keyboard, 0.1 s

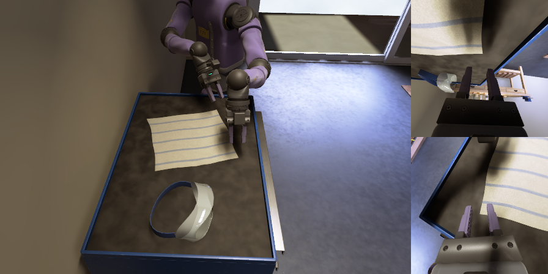R 49 616 908, 38 72 -58, -84 0 -55, 27. L 105 616 682, 3 90 -44, 100 0 6, 27. Camera 1640, 1 67 75, 100 -1 0

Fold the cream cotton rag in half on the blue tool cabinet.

R> f2 L> f2
